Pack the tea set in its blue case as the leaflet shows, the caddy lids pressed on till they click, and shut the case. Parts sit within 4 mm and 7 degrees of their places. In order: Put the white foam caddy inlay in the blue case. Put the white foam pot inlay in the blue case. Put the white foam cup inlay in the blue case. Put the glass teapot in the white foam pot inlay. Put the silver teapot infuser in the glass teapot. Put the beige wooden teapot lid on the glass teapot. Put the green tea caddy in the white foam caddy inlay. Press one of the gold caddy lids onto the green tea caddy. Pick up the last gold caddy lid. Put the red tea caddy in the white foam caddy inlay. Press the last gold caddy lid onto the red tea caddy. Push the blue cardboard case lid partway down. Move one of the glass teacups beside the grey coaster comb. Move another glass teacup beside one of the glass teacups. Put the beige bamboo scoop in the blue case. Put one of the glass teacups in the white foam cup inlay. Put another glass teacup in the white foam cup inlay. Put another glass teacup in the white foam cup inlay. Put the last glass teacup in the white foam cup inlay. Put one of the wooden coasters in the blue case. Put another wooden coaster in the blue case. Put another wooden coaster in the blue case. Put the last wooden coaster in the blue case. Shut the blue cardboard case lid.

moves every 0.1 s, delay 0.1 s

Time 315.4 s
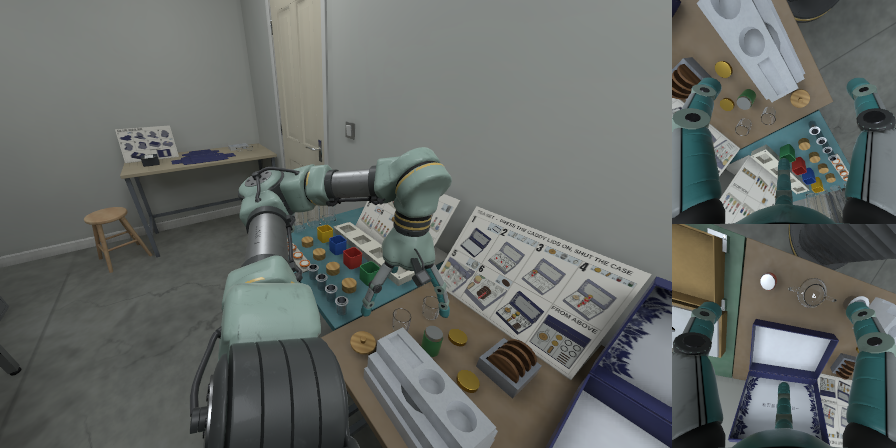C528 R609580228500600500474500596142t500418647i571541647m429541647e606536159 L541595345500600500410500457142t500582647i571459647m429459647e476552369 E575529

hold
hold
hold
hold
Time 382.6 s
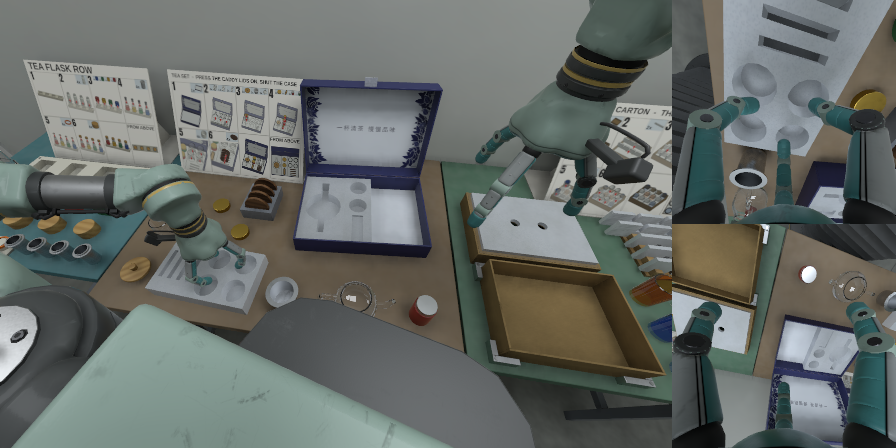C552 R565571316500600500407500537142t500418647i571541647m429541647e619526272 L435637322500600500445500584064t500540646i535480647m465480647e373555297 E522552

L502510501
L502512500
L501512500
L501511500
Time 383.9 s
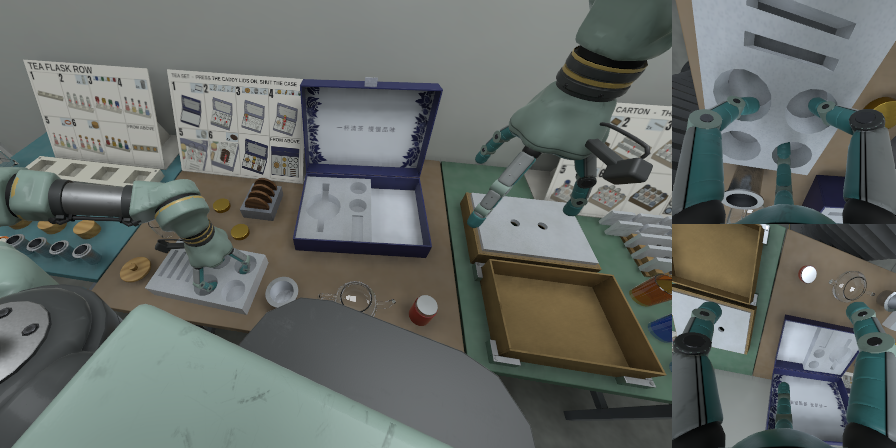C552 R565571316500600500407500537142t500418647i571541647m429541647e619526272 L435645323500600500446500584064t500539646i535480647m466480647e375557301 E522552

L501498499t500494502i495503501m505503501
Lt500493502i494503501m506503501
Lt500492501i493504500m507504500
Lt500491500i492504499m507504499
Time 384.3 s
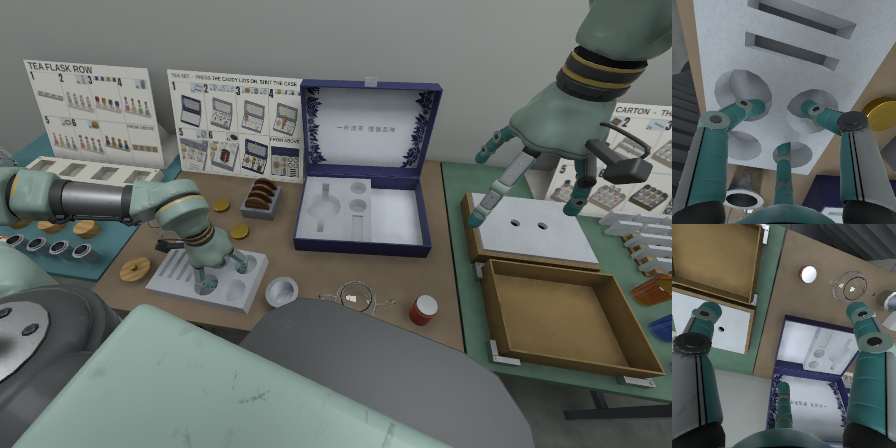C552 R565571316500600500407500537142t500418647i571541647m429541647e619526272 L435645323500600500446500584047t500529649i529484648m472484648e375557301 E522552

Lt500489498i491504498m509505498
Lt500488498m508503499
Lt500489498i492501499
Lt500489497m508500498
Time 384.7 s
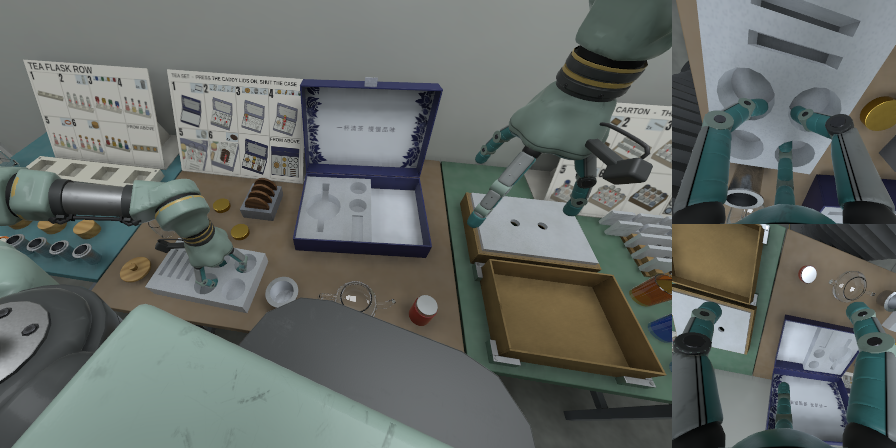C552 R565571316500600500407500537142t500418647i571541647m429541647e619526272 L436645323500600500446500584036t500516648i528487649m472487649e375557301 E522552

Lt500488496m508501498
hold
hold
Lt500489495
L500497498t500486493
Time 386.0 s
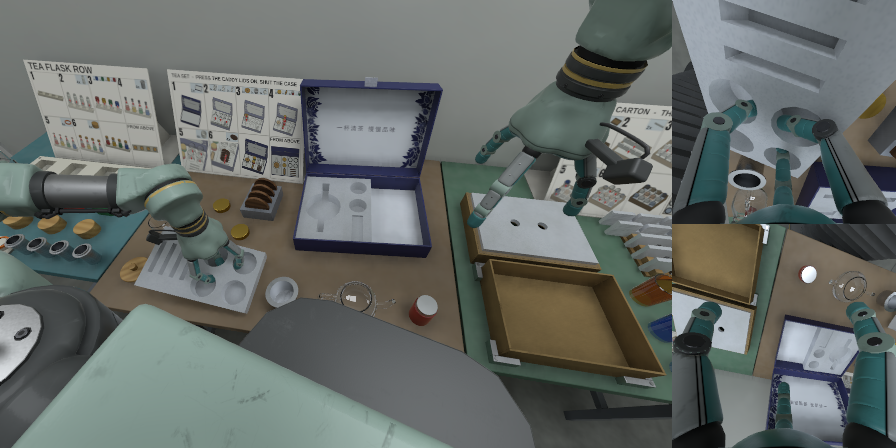C552 R565571316500600500407500537142t500418647i571541647m429541647e619526272 L435636323500600500446500584030t500499643i529481650m471482649e374556298 E522552

L501487499
L501491499
L501494499499500501500
hold
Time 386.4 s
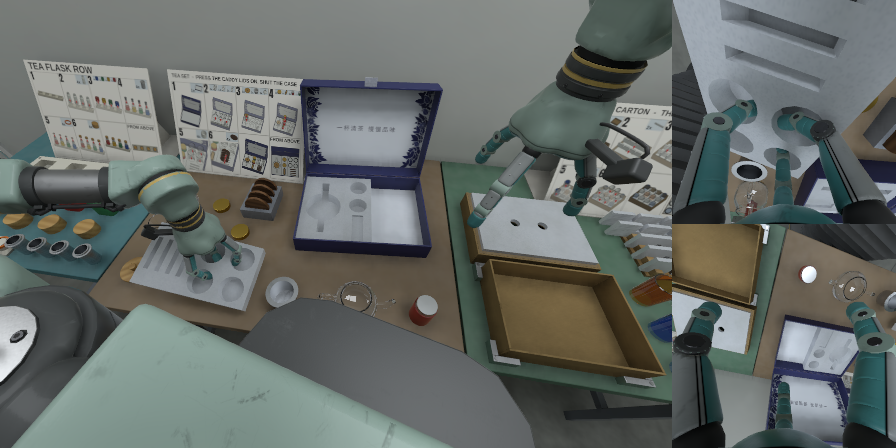C552 R565571316500600500407500537142t500418647i571541647m429541647e619526272 L435633323500600500446500584030t500500642i529481650m471482649e373555297 E522552

hold
hold
L501495500497499498500
L501490502494498496500
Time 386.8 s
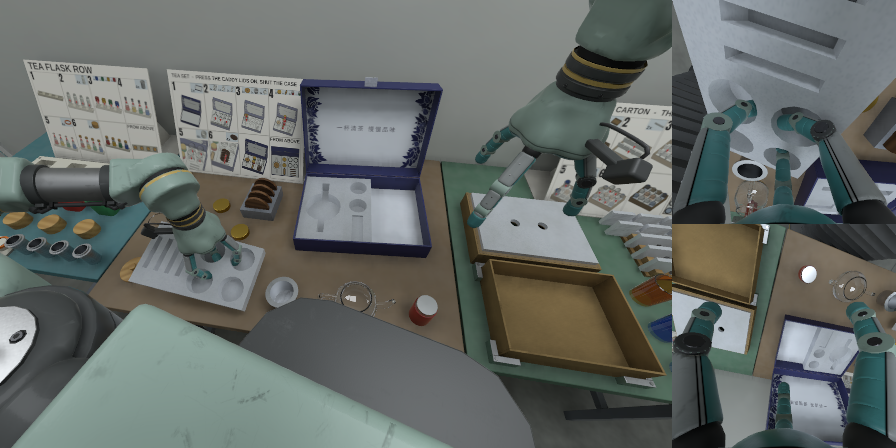C552 R565571316500600500407500537142t500418647i571541647m429541647e619526272 L436632323500600499446501584030t500499642i529481650m471481650e373555297 E522552

L501485504490496493500
L501482505487495492500
L503480507485494491500
L506479509485493491500
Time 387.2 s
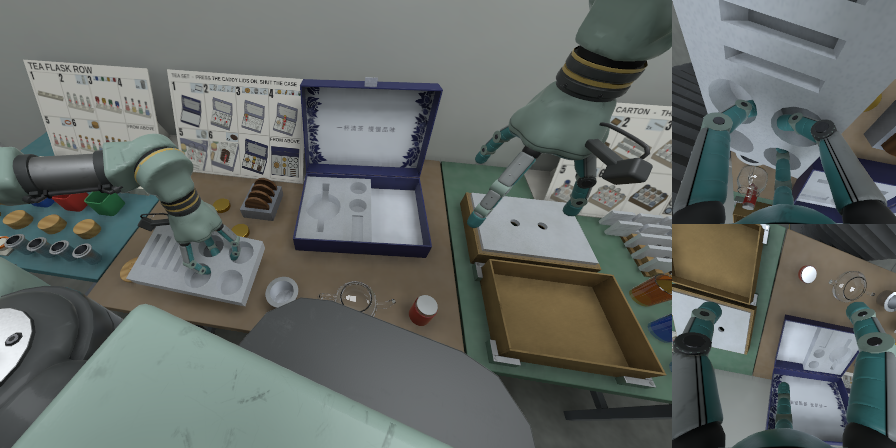C552 R565571316500600500407500537142t500418647i571541647m429541647e619526272 L436628324507599487443515581030t500499642i529481650m471481650e373554296 E522552

L515481513489489492500
L524484518494485495500
L530488520498482498500
L534490522499480499500
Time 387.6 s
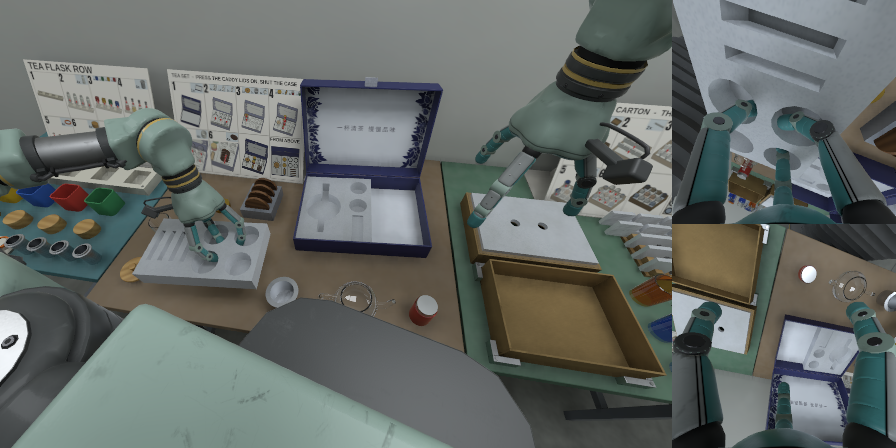C552 R565571316500600500407500537142t500418647i571541647m429541647e619526272 L441622329518596477435529570030t500500642i529481650m471482650e375553300 E522552

L535491522500480500500
L535491522500480500500
L536492521500480500500e521497528
L538493520500480500500
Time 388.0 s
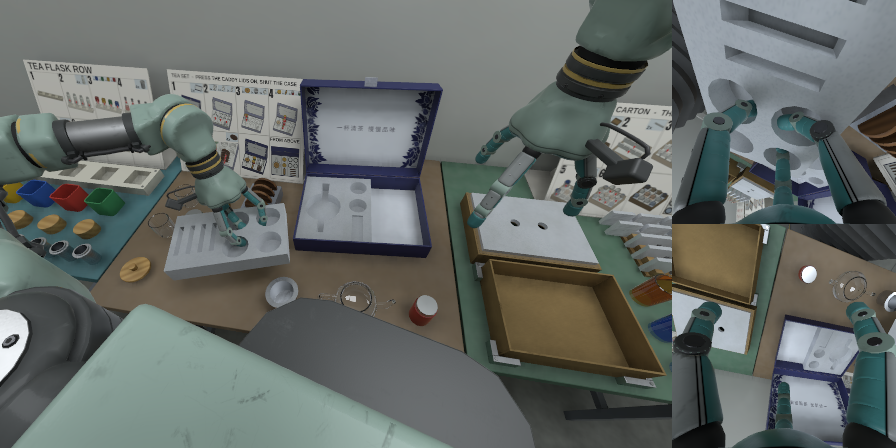C552 R565571316500600500407500537142t500418647i571541647m429541647e619526272 L453620337523595481420530553030t500500642i529481650m471481650e380553308 E522552

L541495519501480500500
L543497516501480500500
L545499515501480500500
L546499515500480500500
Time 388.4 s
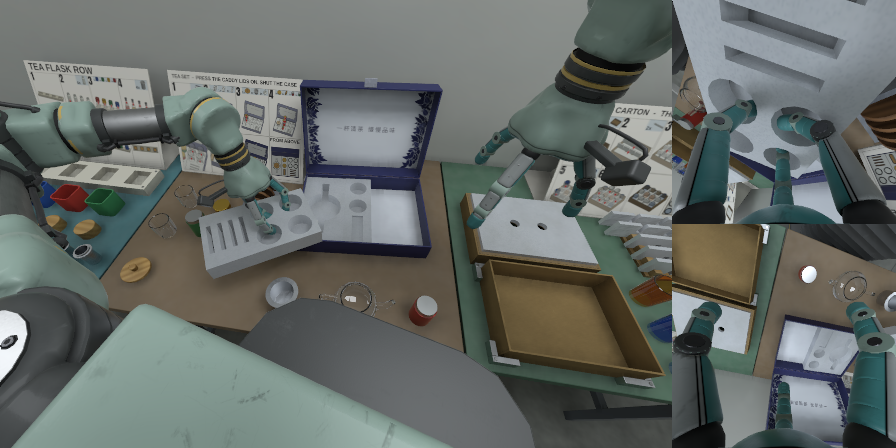C552 R565571316500600500407500537142t500418647i571541647m429541647e619526272 L467619344526596487410529533030t500499642i529481650m471481650e388553317 E522552

L547500515500480499500
L547500515500480499500
L546500514501480500500e536503526
L546500514500480500500
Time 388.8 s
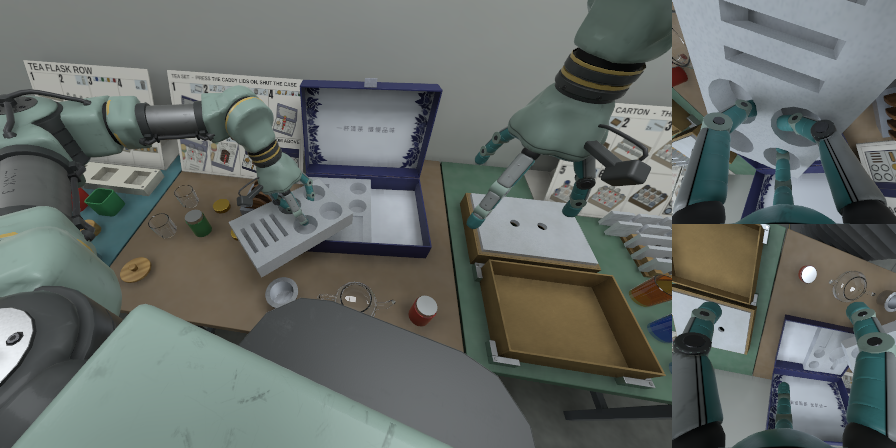C552 R565571316500600500407500537142t500418647i571541647m429541647e619526272 L482619349529595493405530511031t500499642i529481650m471481650e398555327 E522552

L546500514501480500500
L547500514500480500500
L547500514500480500500
L547500514500480500500
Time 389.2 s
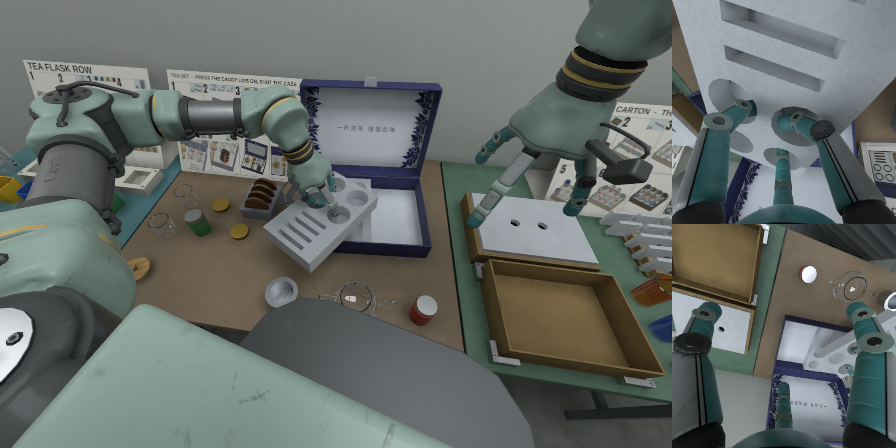C552 R565571316500600500407500537142t500418647i571541647m429541647e618526272 L498620355529596500405529489030t500500642i529481650m471481650e411556334 E522552

L547500514501480500500
L547500514501480500500e548515515
L548500514501480500500e550535510
L547500515501480499500e553551505
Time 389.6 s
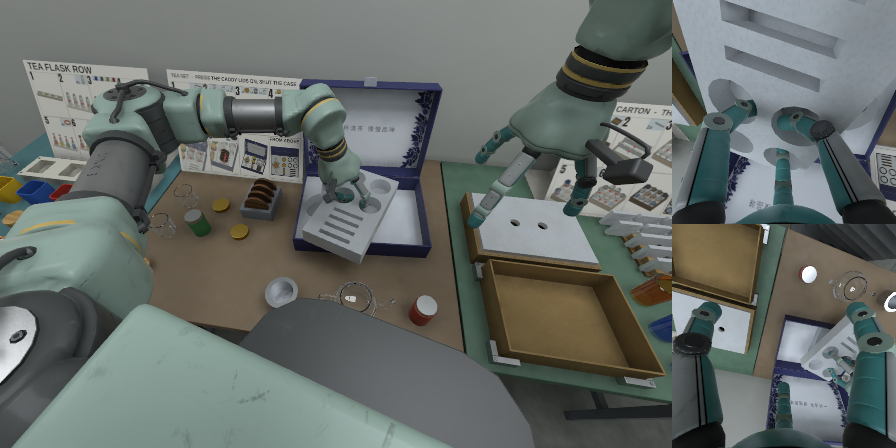C552 R565571316500600500407500537142t500418647i571541647m429541647e618526272 L513620360528596507410529467030t500499642i529481650m471481650e426558341 E522552

L547499515501480499500e556554500
L545500515500480499500e559548497
L544503515500480500500e560539494
L541508516500482500500e557531492
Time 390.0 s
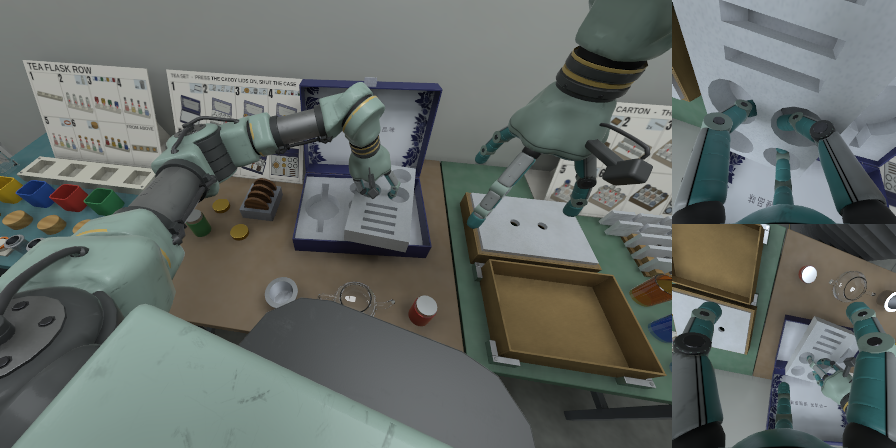C552 R565571316500600500407500537142t500418647i571541647m429541647e618526272 L529620366526596514420529448031t500499642i529481650m471481650e444574341 E522552

L531515517501488500500
L520521518501493500500
L510521516
L505517512
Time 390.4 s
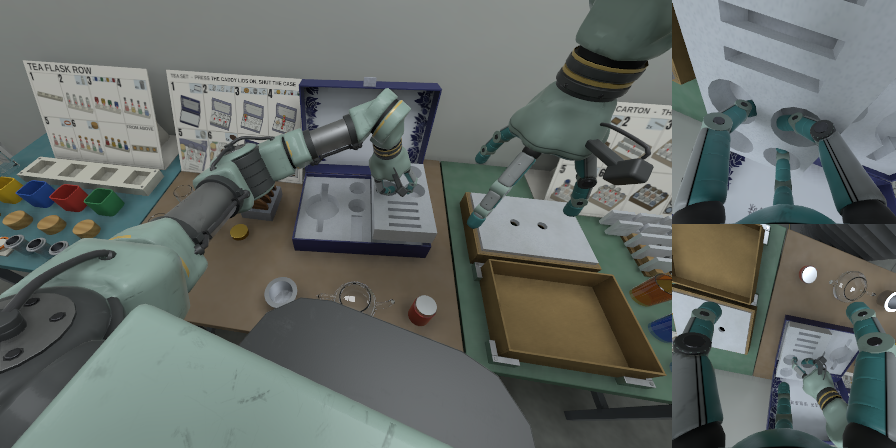C552 R565571316500600500407500537142t500418647i571541647m429541647e618526272 L539626372524596517428529437031t500499642i529481650m471481650e459583339 E522552

L502510507
hold
hold
hold
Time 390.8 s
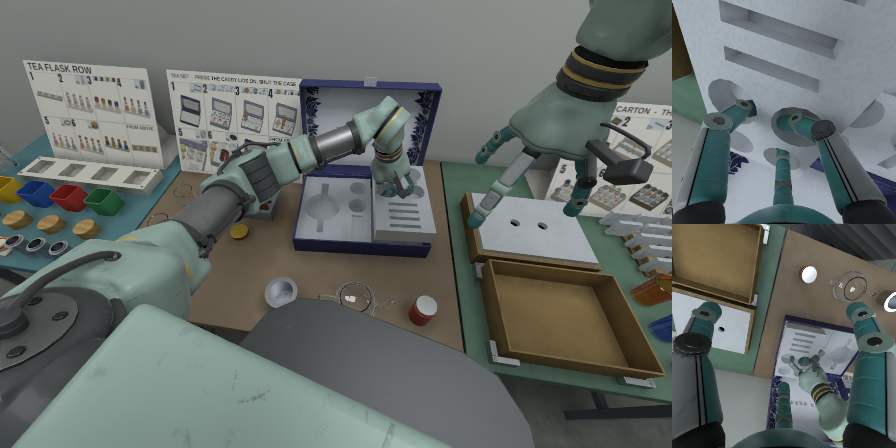C552 R565571316500600500407500537142t500418647i571541647m429541647e618526272 L540630375524596517428529437031t500499642i529481650m471481650e462585338 E522552

hold
hold
hold
L498498500
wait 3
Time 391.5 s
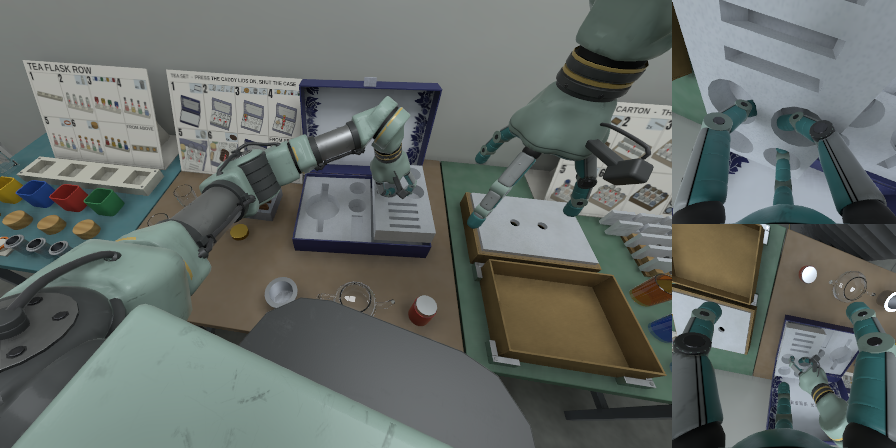C552 R565571316500600500407500537142t500418647i571541647m429541647e618526272 L540630375524596518428529437031t500499642i529481650m471481650e462585338 E522552

hold
L499501499
L499503499
L499505499
L499506499500501499500
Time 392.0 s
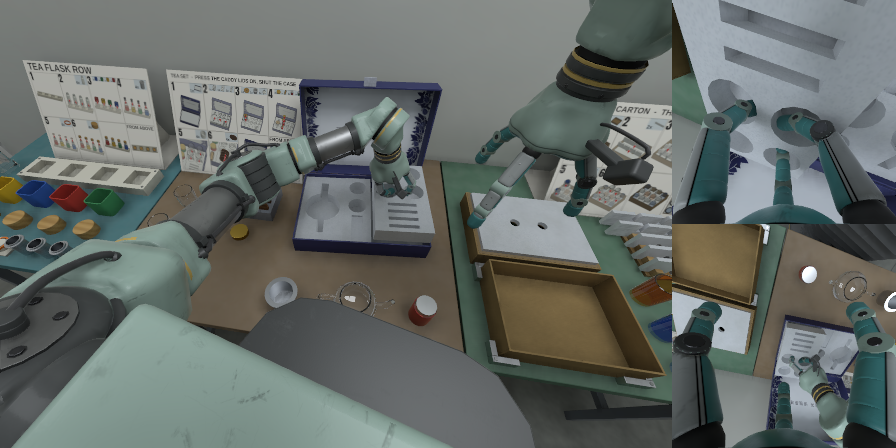C552 R565571316500600500407500537142t500418647i571541647m429541647e618526272 L540631375524596518428529437031t500499642i529481650m471481650e462585338 E522552

L499506499
L499506499
L499506499500500500500
L500506499
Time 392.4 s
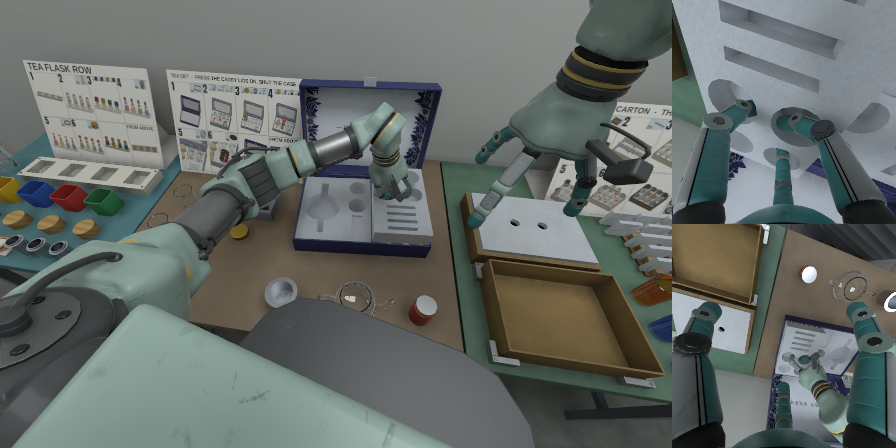C552 R565571316500600500407500537142t500418647i571541647m429541647e618526272 L540633375525595517428530438031t500499642i529481650m471481650e461587337 E522552

L500506499
L500506499
L499506498
L499506498
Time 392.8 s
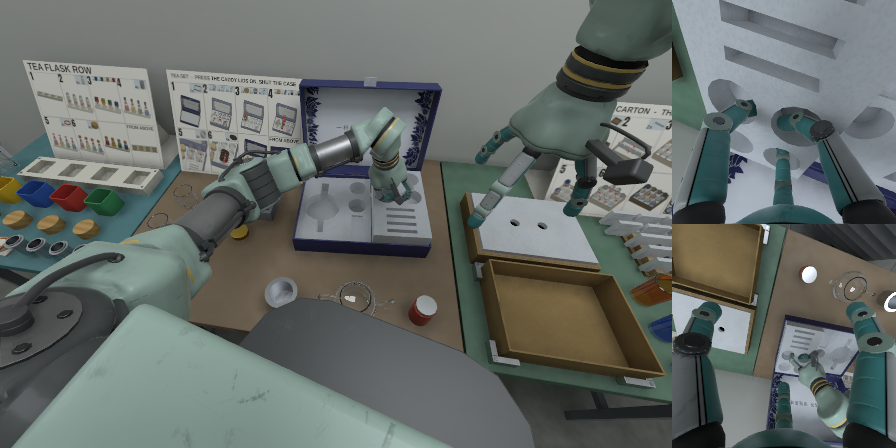C552 R565571316500600500407500537142t500418647i571541647m429541647e618526272 L540636375524595517428530437031t500499642i529481650m471481650e462588337 E522552

L499506499
L499506499
L500505499
L500505499
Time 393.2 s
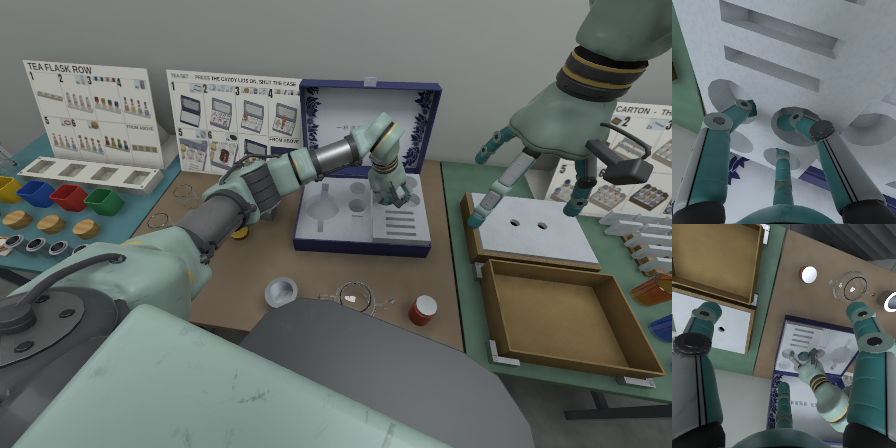C552 R565571316500600500407500537142t500418647i571541647m429541647e618526272 L540638375524595517428530437031t500499642i529481650m471481650e462590336 E522552

L500506499
L499506498
L499506498
L499506499
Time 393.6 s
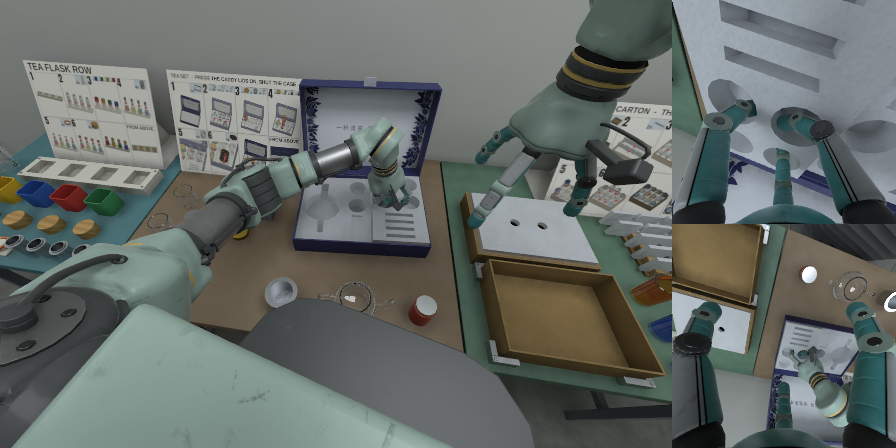C552 R565571316500600500407500537142t500418647i571541647m429541647e618526272 L540641375524595517428530437031t500499642i529481650m471481650e462591335 E522552

L499506499
L500506499
L500505499
L500506499
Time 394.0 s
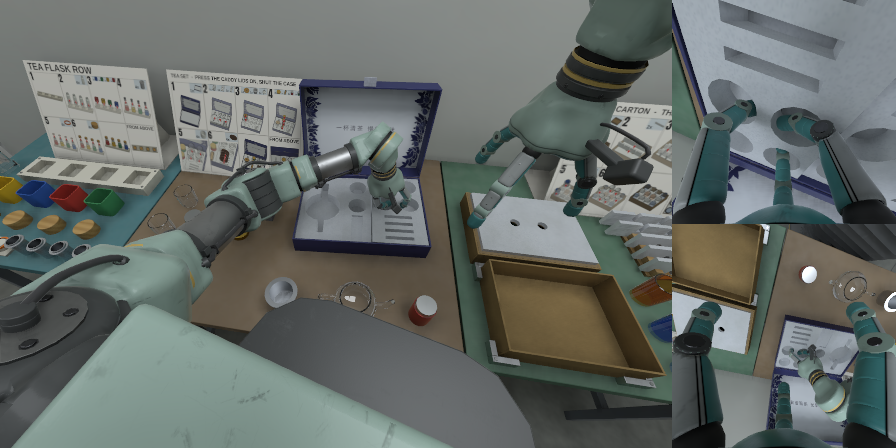C552 R565571316500600500407500537142t500418647i571541647m429541647e618526272 L540643375524595517428530437031t500499642i529481650m471481650e462593335 E522552

L499506499
L499506499
L499505499
L499504499
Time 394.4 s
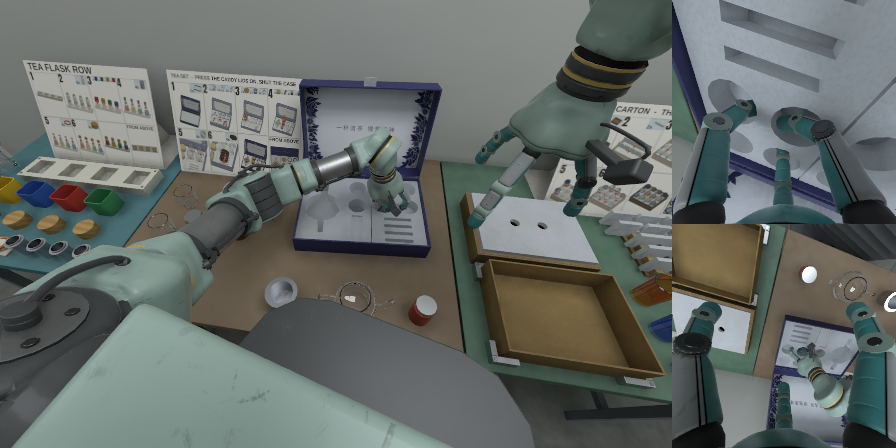C552 R565571316500600500407500537142t500418647i571541647m429541647e618526272 L540645375525595517428530437031t500499642i529481650m471481650e462594334 E522552

L499498499
Lt500507502
hold
Lt500507502
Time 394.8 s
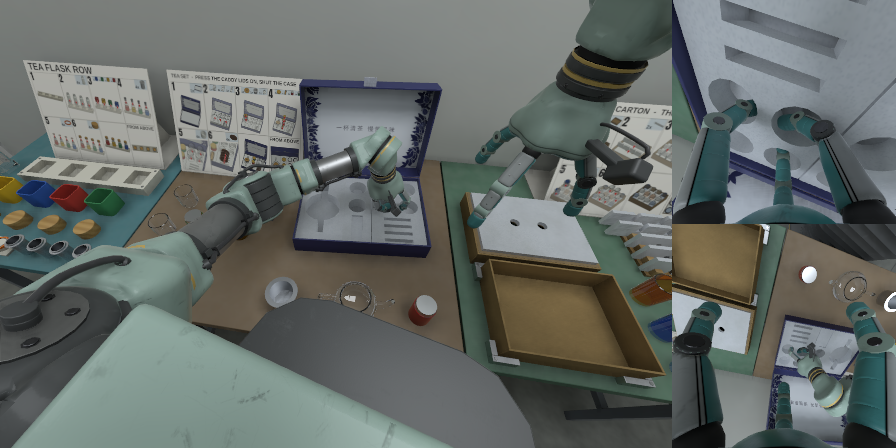C552 R565571316500600500407500537142t500418647i571541647m429541647e618526272 L540645376525595517428530438030t500502642i529483650m471483649e462594334 E522552

Lt500507502i490504498m510503498
Lt500507502i491502498
Lt500505500i506497500m495497500
Lt500497497i507495500m493495500
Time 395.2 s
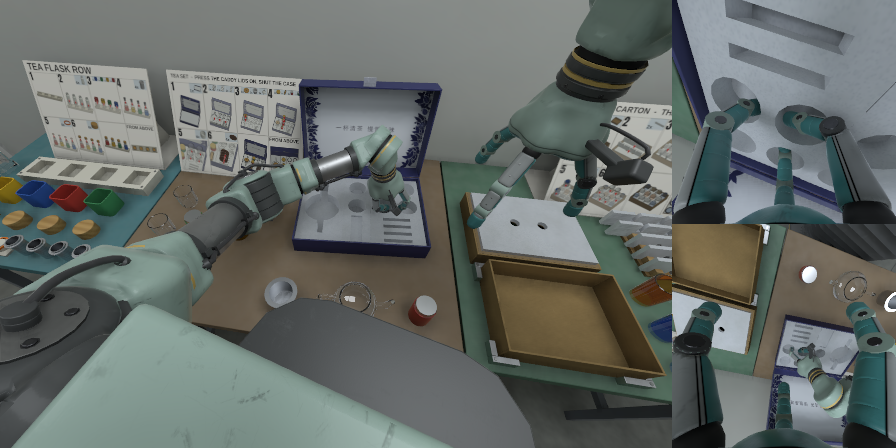C552 R565571316500600500407500537142t500418647i571541647m429541647e618526272 L540645376524595517428530437033t500508644i528485650m471485649e462594334 E522552

Lt500492498i507495500
Lt500492499i503498500
Lt500494499i499501500m501501500
Lt500496498i497502500m503502500
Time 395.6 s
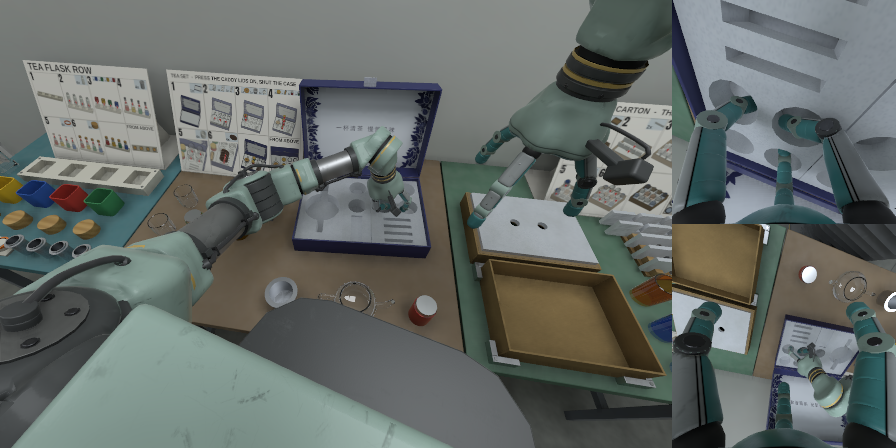C552 R565571316500600500407500537142t500418647i571541647m429541647e618526272 L540645375524596517428529437038t500501642i535480650m465481649e462594334 E522552

Lt500497499
Lt500498499
hold
hold
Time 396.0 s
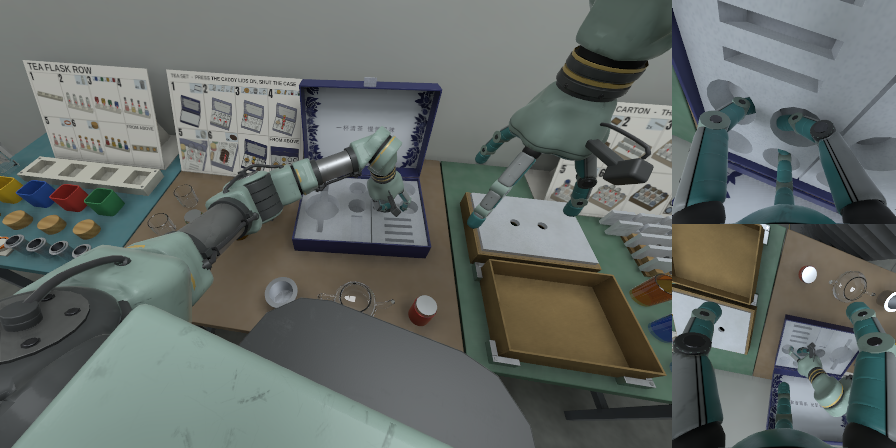C552 R565571316500600500407500537142t500418647i571541647m429541647e618526272 L540645375524595517428530437035t500499642i532482650m467482649e462594334 E522552

L499487499
L499475498
L497462495500503501500i499501500
L496456491499506503500i498501500
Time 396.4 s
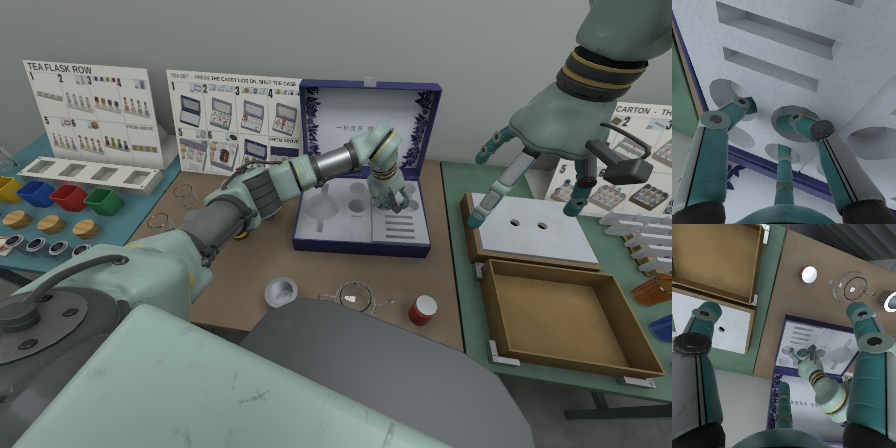C552 R565571316500600500407500537142t500418647i571541647m429541647e618526272 L540643375524595517428530437035t500499642i533482650m467482649e462592335 E522552

L493460486498512506500i497502500m501501500
L492467482497516508500i499500499m500500499
L491474479496518510500i502498498m499499498
L492477479496519510500i504497498m498498498
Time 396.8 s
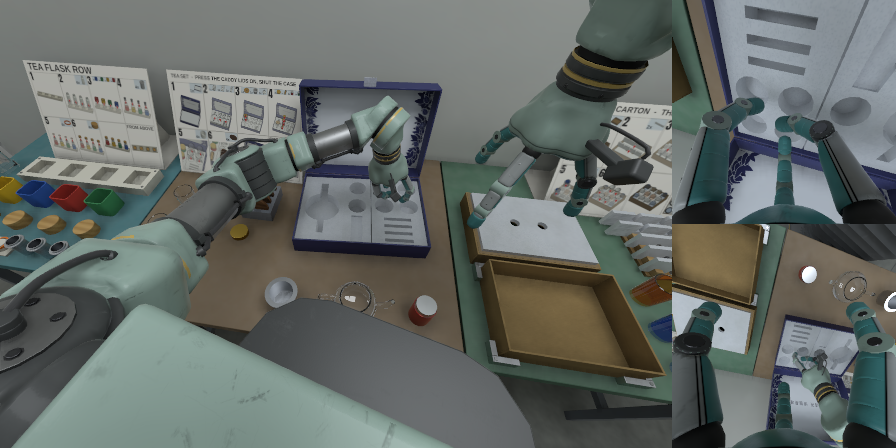C552 R565571316500600500407500537142t500418647i571541647m429541647e618526272 L538629371520597512418524448034t500497640i530483649m468483649e460583339 E522552

L492478478496520510500
L492478478496520510500i502499498
L492477478496520510500
L492478478497520510500m500499499
